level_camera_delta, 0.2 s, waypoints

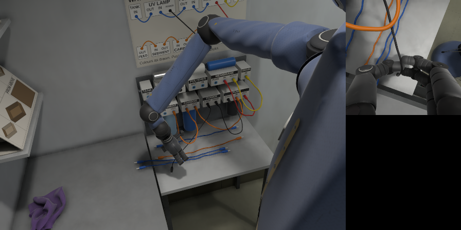R -61 1055 1010, 27 95 16, 52 0 -85, 0, tips 0 -9 157, 15 4 159, -15 3 159. Base. Camera 1883, -6 61 79, 100 9 0

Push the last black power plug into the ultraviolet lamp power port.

R502500498500500500500t500501500i500499500m500499500 B500500500
